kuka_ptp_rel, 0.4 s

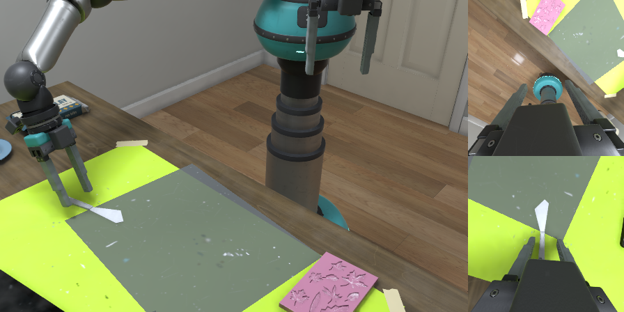R joints 93 77 -121 65 126 -60 -84, 388 -485 35, 21 29 -94, 85 -53 3, 45. L joints 108 15 -82 83 -74 104 -108, 401 -12 297, 0 0 -100, 0 -100 0, 80. Torso joints 171. Camera 1197 -212 643, -84 3 -55, 4 100 0

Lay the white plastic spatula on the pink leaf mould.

R: PTP_REL {A1 -0.94, A2 -0.15, A3 0.00, A4 0.34, A5 0.35, A6 0.42, A7 -0.35}
R: GRIP(38.1)
